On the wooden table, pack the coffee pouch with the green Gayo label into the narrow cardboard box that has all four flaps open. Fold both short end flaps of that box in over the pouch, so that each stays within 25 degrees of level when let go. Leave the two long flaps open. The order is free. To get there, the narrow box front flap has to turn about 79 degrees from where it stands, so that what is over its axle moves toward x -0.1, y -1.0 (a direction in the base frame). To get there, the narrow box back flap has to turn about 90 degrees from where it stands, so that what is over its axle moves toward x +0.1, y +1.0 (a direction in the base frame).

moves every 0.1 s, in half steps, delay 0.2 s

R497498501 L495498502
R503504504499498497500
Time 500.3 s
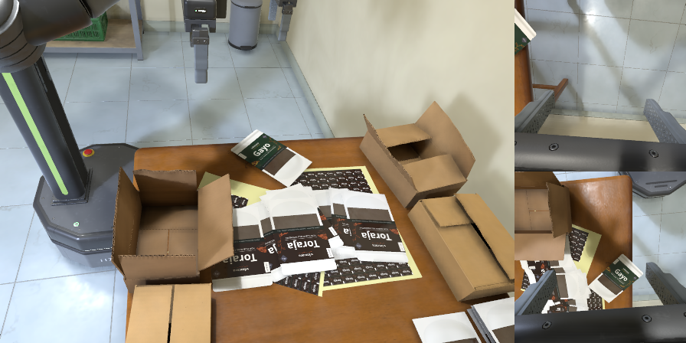C548 R481583388500600500482500598110e426551346 L526606478500600500482500598110e457545503

R510512507499496497500
R524526514498490495500 L494496504
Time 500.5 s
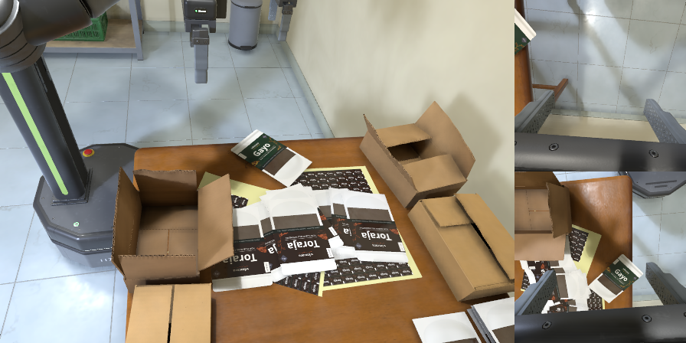C548 R482584388500600500481500598110e426551346 L526606478500600500482500598110e457545503

R539542520495484491500
R552556526495480487500
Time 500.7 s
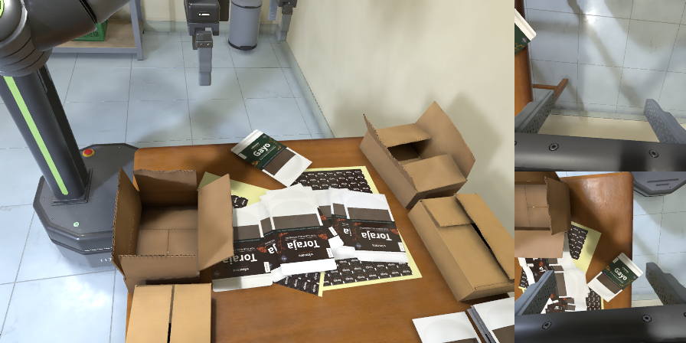C548 R485587389502600500478501597110e427557350 L526606478500600500482500598110e457545503

R563566531495478484491 L496498503
R566572533494476486500
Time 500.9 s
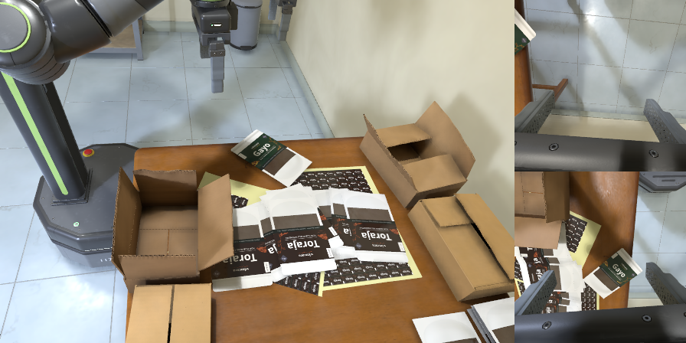C548 R492595392508600498469504595110e428566359 L526606478500600500482500598110e457545503

R564574534494474486478
R555578538495472488500
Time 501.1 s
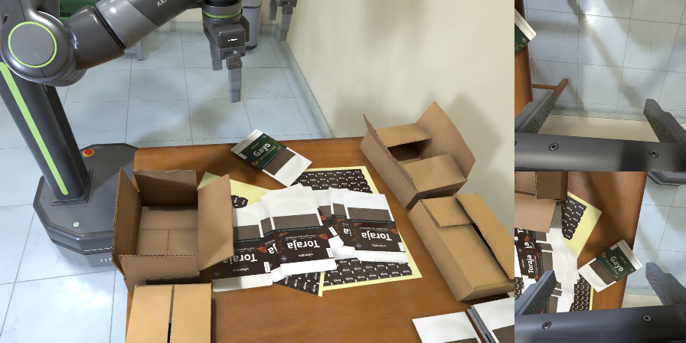C548 R498601395512599497462507592110e429574369 L526606478500600500482500598110e457545503

R541582543496470496478
R529584545497470501500
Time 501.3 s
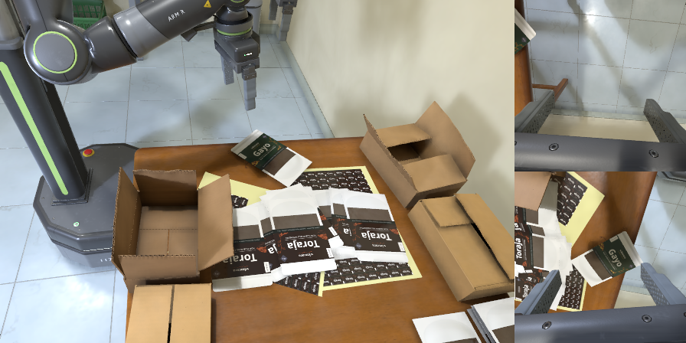C548 R505610399516599497453510588088e429579379 L526606478500600500482500598110e457545503

R518588549499470506492
R513590551499472511500
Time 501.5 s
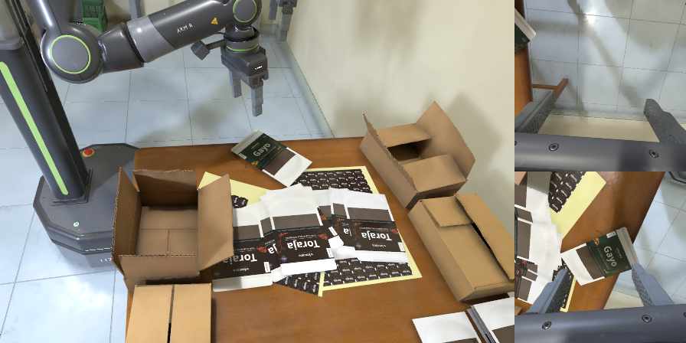C548 R508620404515599498443510582075e430582387 L526606478500600500482500598110e457545503

R512590548498472513500
R513586542498474513500
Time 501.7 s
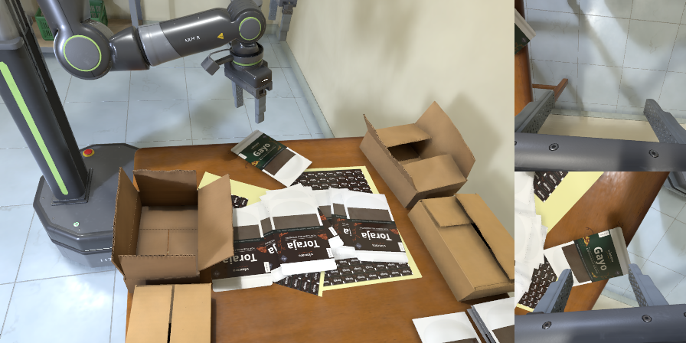C548 R510630410511599500434508575067e432584395 L526606478500600500482500598110e457545503

R511576532499478511500
R510556521500484509500
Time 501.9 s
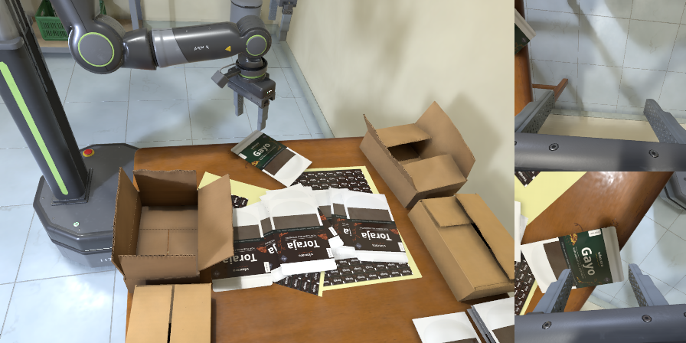C548 R512640414505600500426504567067e436585402 L526606478500600500482500598110e457545503

R507534512499492506500
R503516508499496502500
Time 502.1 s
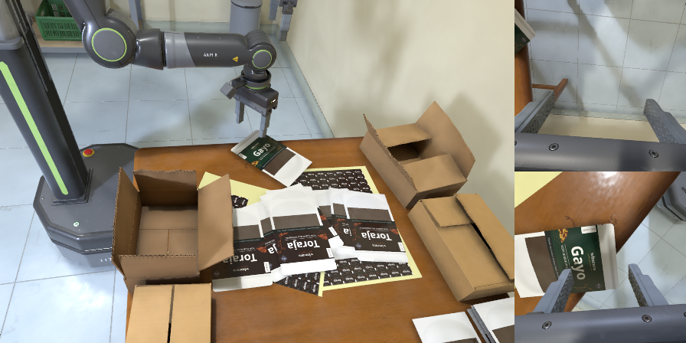C548 R513648417501600500422501562067e440584405 L526606478500600500482500598110e457545503

R498506504500498500500
R497498501
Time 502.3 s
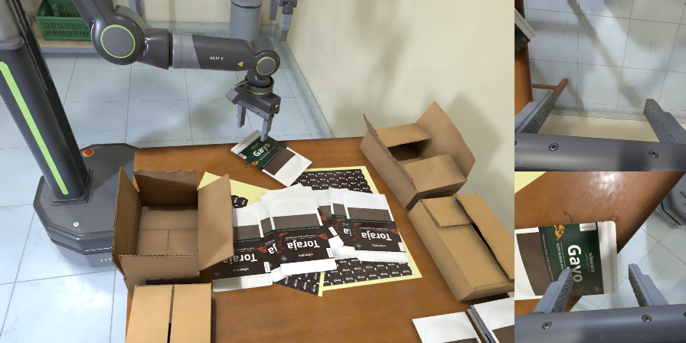C548 R514650418500600500421500561067e441583406 L526606478500600500482500598110e457545503

hold
hold
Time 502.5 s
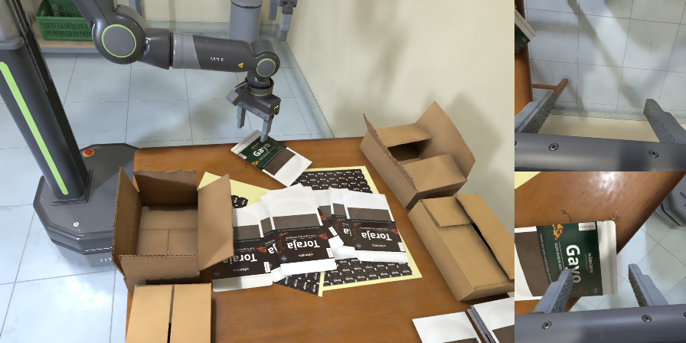C548 R514650418500600500421500561067e441583406 L526606478500600500482500598110e457545503

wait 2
R496496503
hold
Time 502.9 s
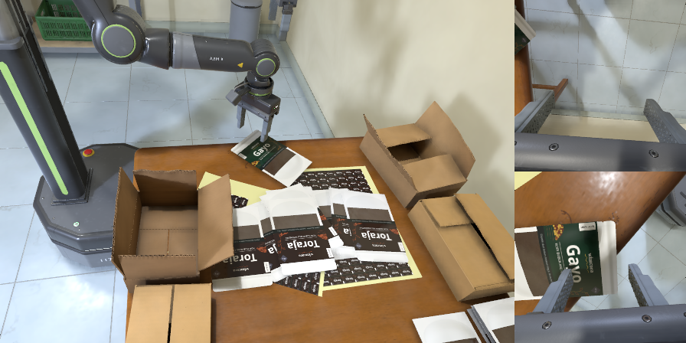C548 R514650418500600500421500561067e441583406 L526606478500600500482500598110e457545503

hold
hold
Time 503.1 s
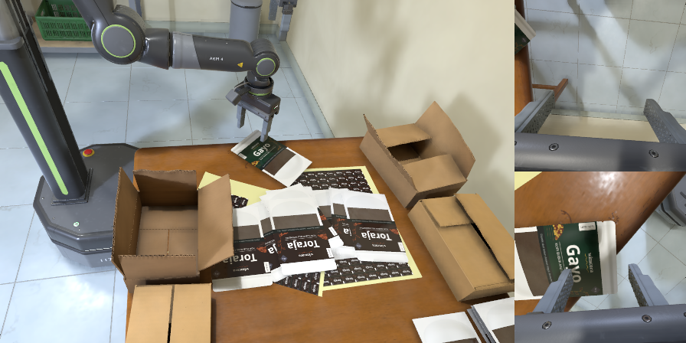C548 R513650418500600500421500561067e441583406 L526606478500600500482500598110e457545503

R499510502
R499530502
R499542502
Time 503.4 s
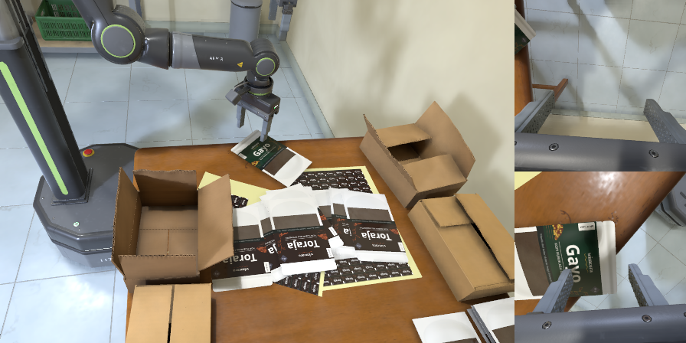C548 R513650418500600500421500561067e441583407 L526606478500600500482500598110e457545503

R500540500
R498534499
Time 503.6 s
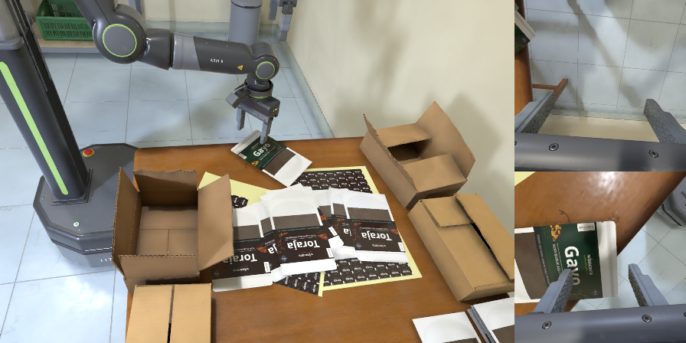C548 R514656418500600500421500561067e443583408 L526606478500600500482500598110e457545503

R497528501
R496520503
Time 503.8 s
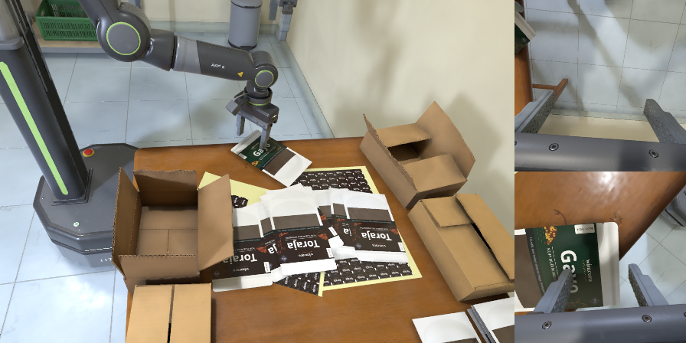C548 R514659418500600500421500561067e444582409 L526606478500600500482500598110e457545503

hold
R493510501
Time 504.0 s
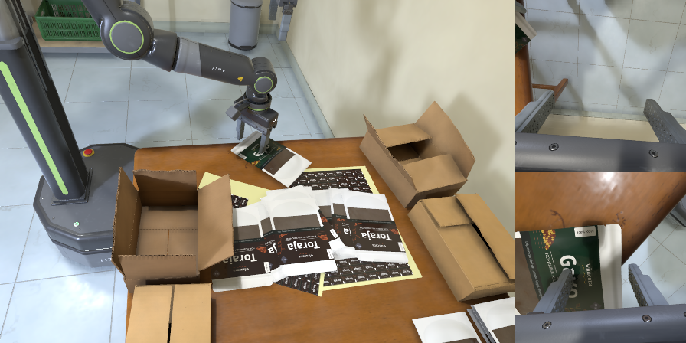C548 R514661418501600499421502561067e445582409 L526606478500600500482500598110e457544503

hold
R493508501
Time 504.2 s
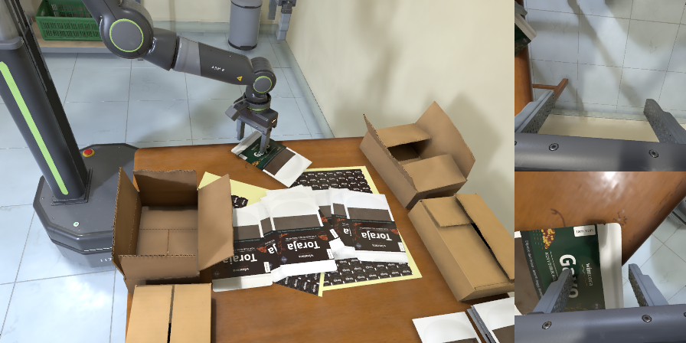C548 R514661418502600499421502561067e445582409 L526606478500600500482500598110e457544503

hold
hold
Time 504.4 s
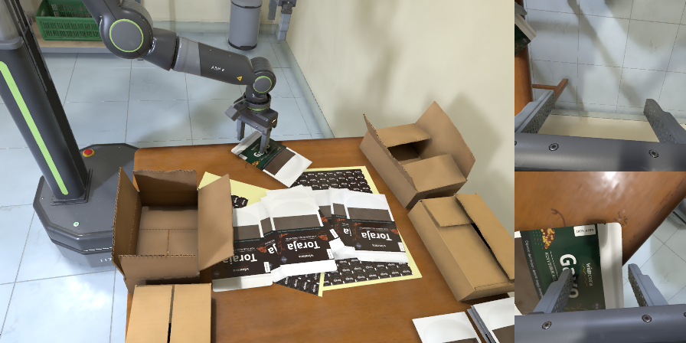C548 R514661418502600499421502561067e445582409 L526606478500600500482500598110e457544503

R492508503503500504460
R493508501503500504460
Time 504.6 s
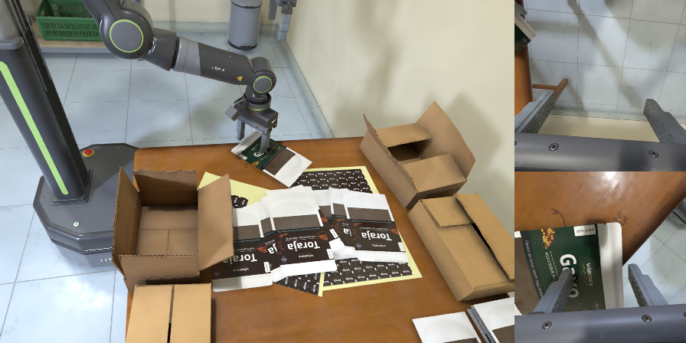C548 R514661418502600499421502561067e445582409 L526606478500600500482500598110e457544503

R493508501503500504460
R492508503503500504460
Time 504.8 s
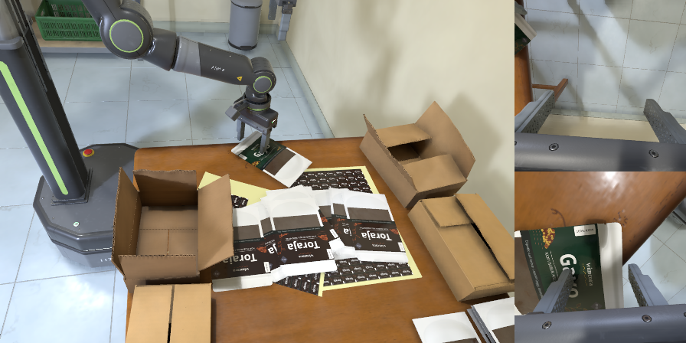C548 R514661418502600499421502561067e445582409 L526606478500600500482500598110e457544503

R488508505502500505490
R486506506502500505490
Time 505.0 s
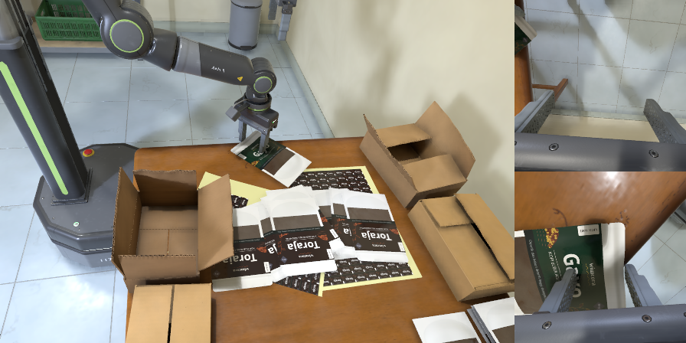C548 R515661417502600499421503561046e445582409 L526606478500600500482500598110e457544503

R482508509504500504490
R482508509504500504490
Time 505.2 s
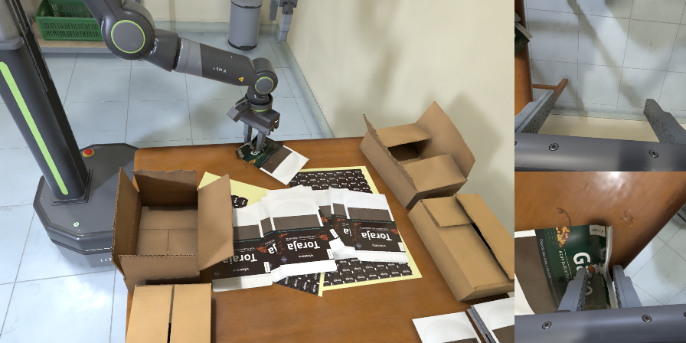C548 R516661417502600498421503561027e445582409 L527606478500600500482500598110e457545503

R493506501503500504460
R500500500500500500500
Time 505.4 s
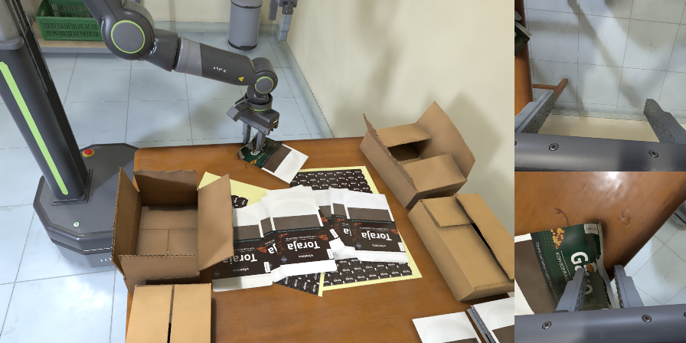C548 R514661418502600499421502561043e445582409 L526606478500600500482500598110e457545503

L496498503
hold
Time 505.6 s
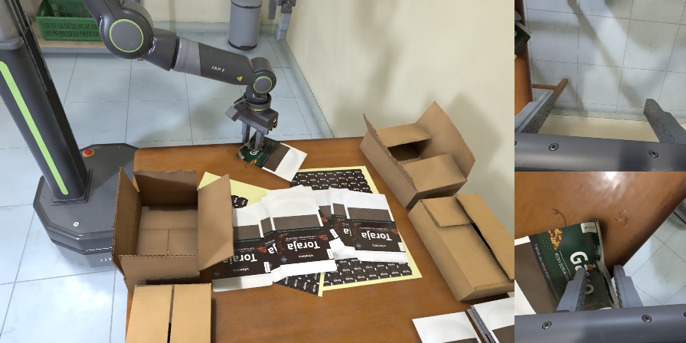C548 R515661417502600499421502561018e445582409 L526606478500600500482500598110e457544503

hold
hold
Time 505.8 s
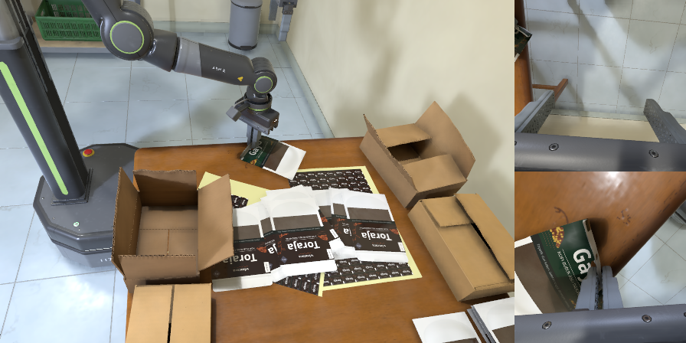C548 R515661418503600499421503561002e444582409 L526606478500600500482500598110e457545503

hold
L497498501
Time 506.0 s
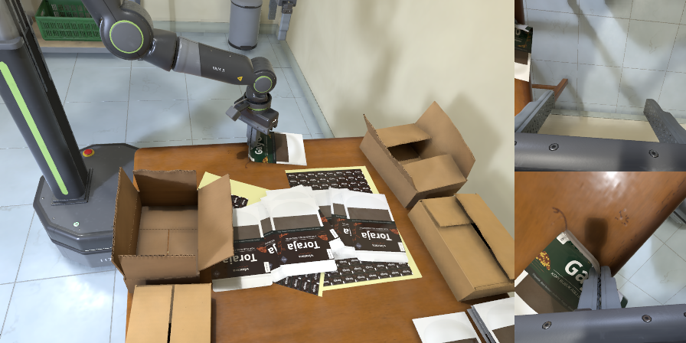C548 R515661418502600499421502561002e444582409 L526606478500600500482500598110e457545503

hold
hold
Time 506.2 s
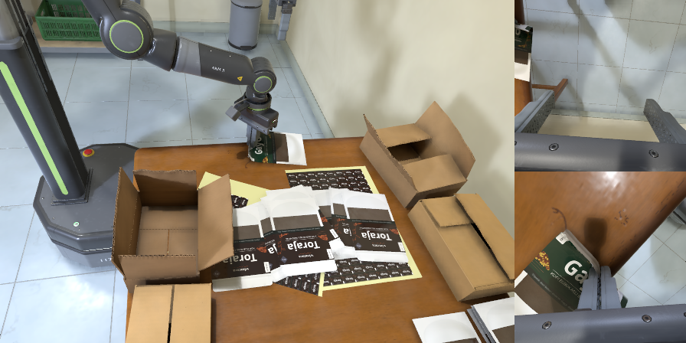C548 R515661418502600499421502561002e445582409 L526606478500600500482500598110e457545503

hold
hold
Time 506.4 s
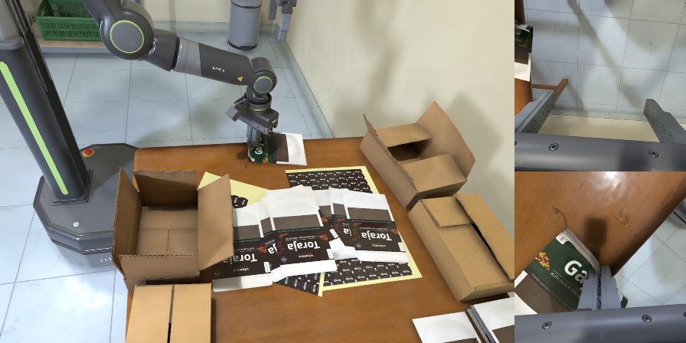C548 R515661418502600499421502561002e445582409 L526606478500600500482500598110e457545503

hold
hold
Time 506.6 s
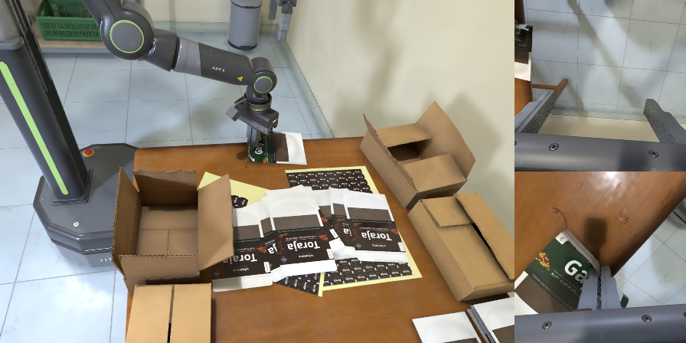C548 R515661418502600499421502561002e445582409 L526606478500600500482500598110e457545503

hold
hold
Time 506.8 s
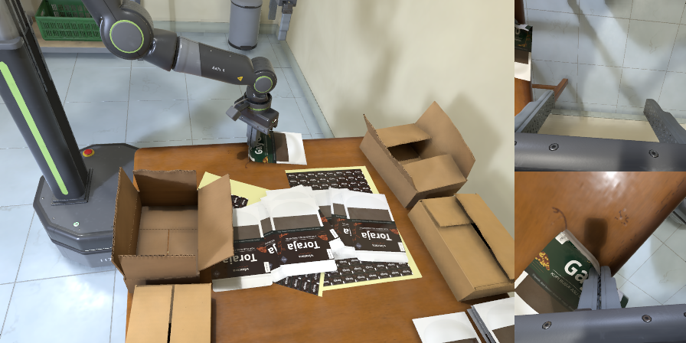C548 R515661418502600499421502561002e445582409 L526606478500600500482500598110e457545503

hold
hold
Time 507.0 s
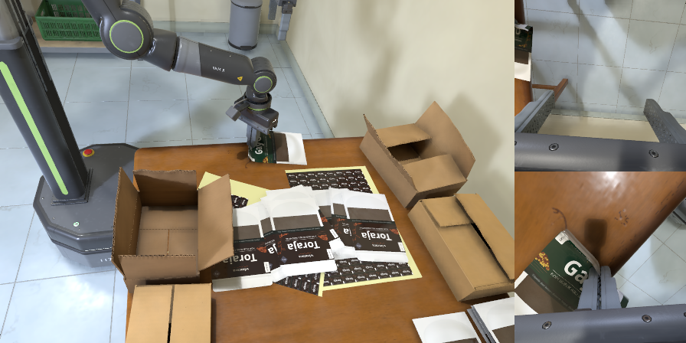C548 R515661418502600499421502561002e445582409 L526606478500600500482500598110e457545503

hold
hold
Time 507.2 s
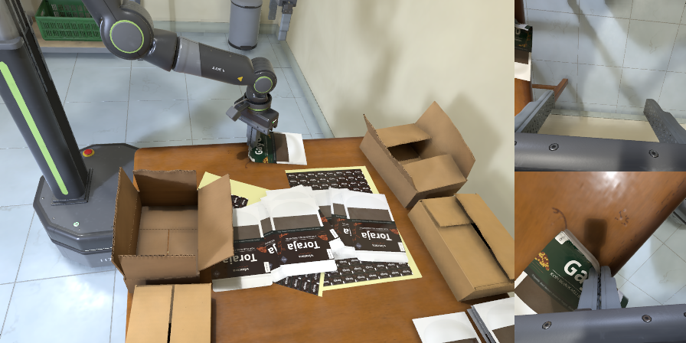C548 R515661418502600499421502561002e445582409 L526606478500600500482500598110e457545503

hold
hold
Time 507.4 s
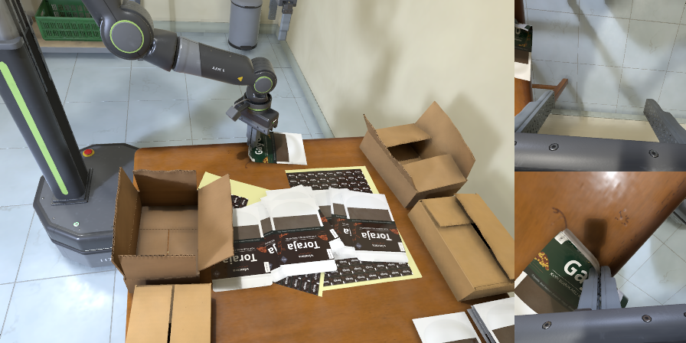C548 R515661418502600499421502561002e445582409 L526606478500600500482500598110e457545503

hold
hold
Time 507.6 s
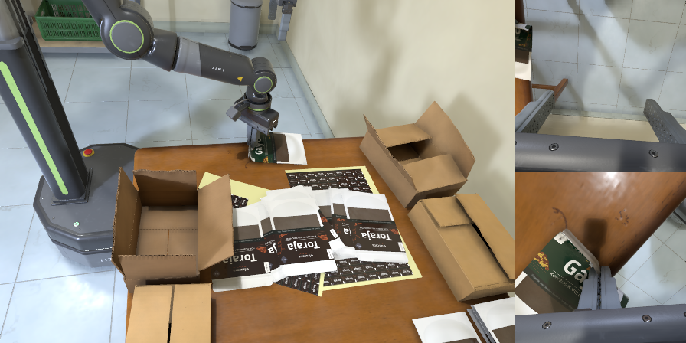C548 R515661418502600499421502561002e445582409 L526606478500600500482500598110e457545503

hold
hold
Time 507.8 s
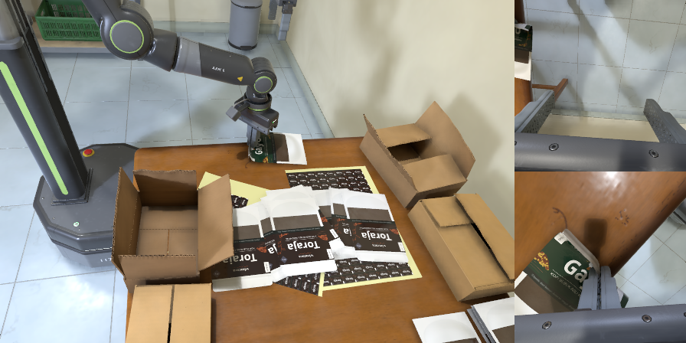C548 R515661418502600499421502561002e445582409 L526606478500600500482500598110e457545503

L495498502
hold
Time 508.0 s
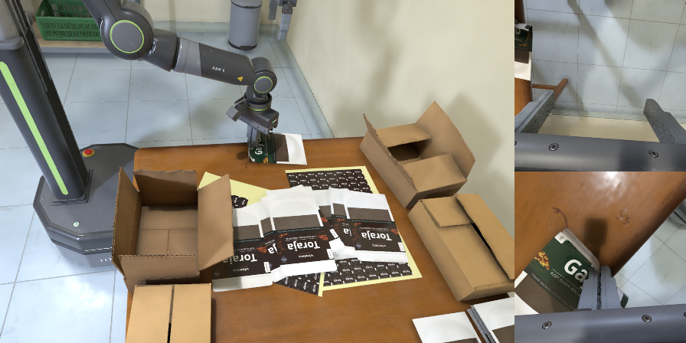C548 R515661418502600499420502561002e445582409 L526606478500600500482500598110e457545503

hold
hold
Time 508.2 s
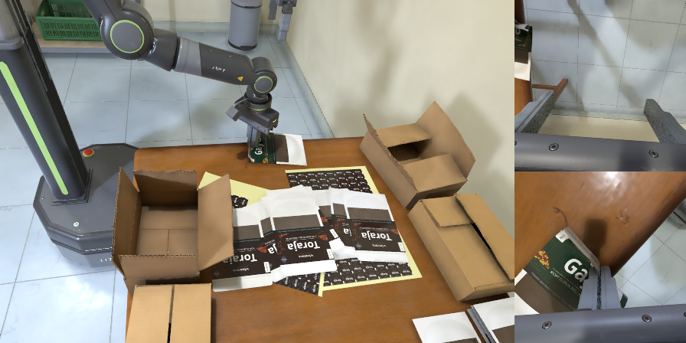C548 R515661418502600499421502561001e445582409 L526606478500600500482500598110e457545503

hold
hold
hold
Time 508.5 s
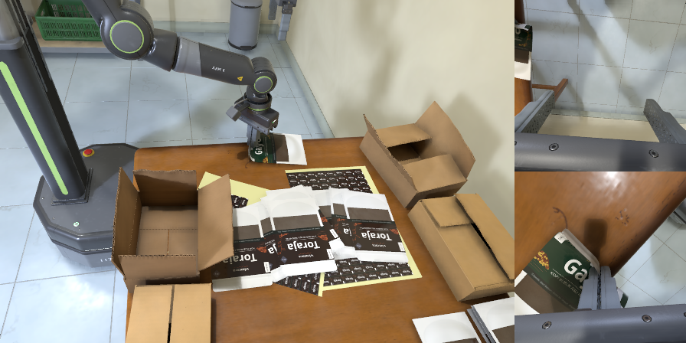C548 R515661418502600499421502561001e445582409 L526606478500600500482500598110e457545503

hold
hold
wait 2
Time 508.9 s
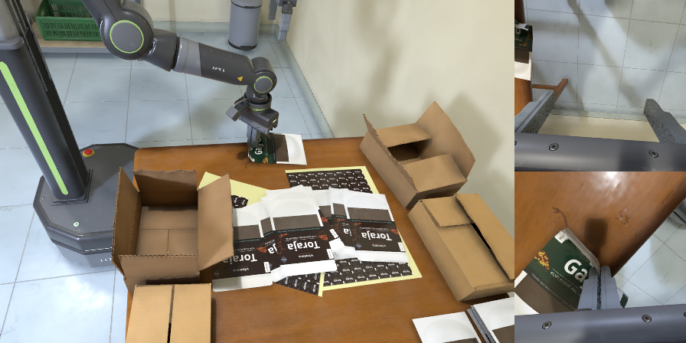C548 R515661418502600499421502561001e445582409 L526606478500600500482500598110e457545503

hold
hold
hold
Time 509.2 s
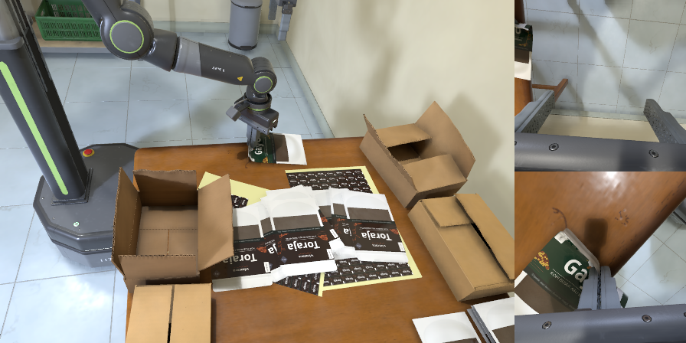C548 R515661418502600499421502561001e444582409 L526606478500600500482500598110e457545503

hold
hold
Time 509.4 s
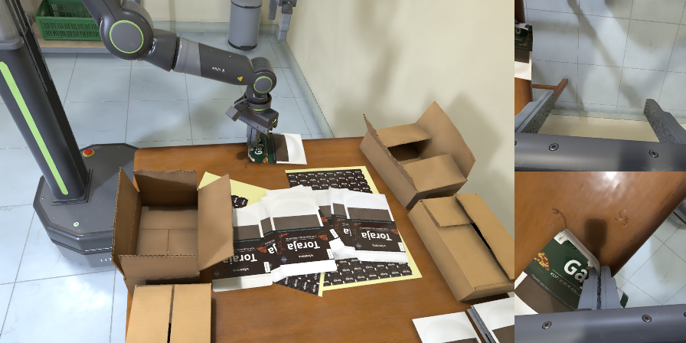C548 R515661418502600499421502561001e444582409 L526606478500600500482500598110e457545503

hold
R497500501
